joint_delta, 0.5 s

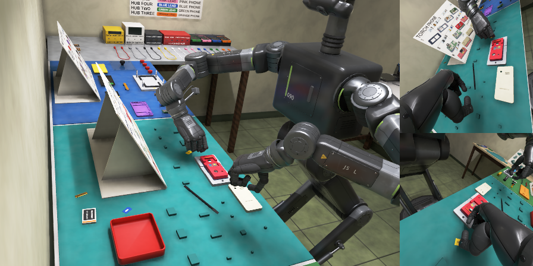R joints 70 41 -80 96 110 -78 -58, 372 -120 27, -20 -10 -97, -36 93 -2, 8, tips 17 30 106, 18 63 107, 6 43 72, -10 40 65, -21 39 58. L joints 53 72 -52 129 80 -60 2, 379 216 108, 0 0 -100, -65 76 0, 4, tips 17 -33 107, 18 -61 108, 6 -43 74, -10 -40 66, -21 -39 59. Torso joints 279. Base. Camera 815 792 634, -39 -79 -47, -92 38 12

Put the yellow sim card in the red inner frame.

R504470471417506431343503t500498500i500502500m500501501r500500501l501500501 L501500500500501499500500t500500500i499500500m500500500r500500500l500500499
